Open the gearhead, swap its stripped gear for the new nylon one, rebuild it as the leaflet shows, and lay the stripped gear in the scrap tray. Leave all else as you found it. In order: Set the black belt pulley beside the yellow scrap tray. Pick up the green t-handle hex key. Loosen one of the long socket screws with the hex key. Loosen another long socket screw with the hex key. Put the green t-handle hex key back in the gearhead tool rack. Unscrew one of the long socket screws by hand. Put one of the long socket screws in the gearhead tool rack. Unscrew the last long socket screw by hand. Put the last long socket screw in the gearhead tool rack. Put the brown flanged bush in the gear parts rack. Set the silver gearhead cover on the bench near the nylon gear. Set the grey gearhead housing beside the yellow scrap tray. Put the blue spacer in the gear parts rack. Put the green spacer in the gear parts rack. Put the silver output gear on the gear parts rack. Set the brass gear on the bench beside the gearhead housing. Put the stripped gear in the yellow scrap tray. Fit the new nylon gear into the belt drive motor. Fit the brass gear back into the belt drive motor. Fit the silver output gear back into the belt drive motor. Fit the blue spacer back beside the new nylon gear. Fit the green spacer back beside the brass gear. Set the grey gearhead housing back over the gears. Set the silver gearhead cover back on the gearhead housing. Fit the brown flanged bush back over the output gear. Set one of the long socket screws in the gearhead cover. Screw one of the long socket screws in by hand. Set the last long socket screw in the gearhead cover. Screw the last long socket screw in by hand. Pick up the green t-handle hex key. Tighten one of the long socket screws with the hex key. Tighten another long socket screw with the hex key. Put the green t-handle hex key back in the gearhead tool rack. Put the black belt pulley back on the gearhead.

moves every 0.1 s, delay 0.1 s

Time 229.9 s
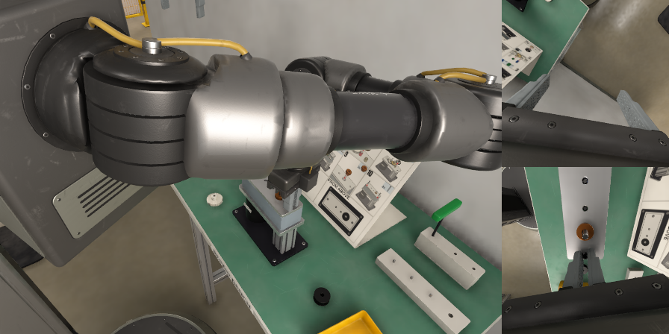C543 R523644370500600501566500575009e569564335 L458579481500600500417500556110e399505466

R500500500500457500500
R500500500500456500500
R500500500500456500500
R500500500500457500500
R500500500500462500500
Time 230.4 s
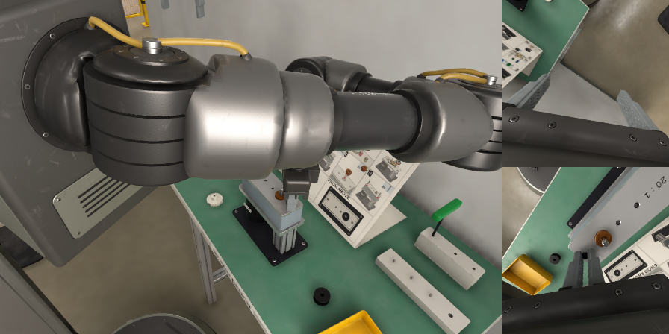C543 R523644370499600500497500600009e569564334 L458579481500600500417500556110e399505466

R500500500500476500500
hold
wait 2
R500500500500500500500
R500499500
hold
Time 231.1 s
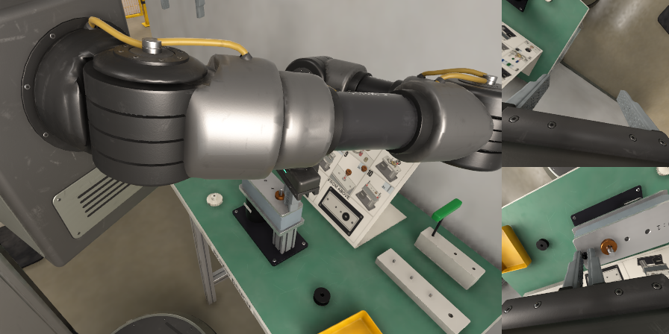C543 R523644370499600500462500592009e569564335 L458579481500600500417500556110e399505466

R500500500
hold
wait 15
R500500500500500500508
hold
hold
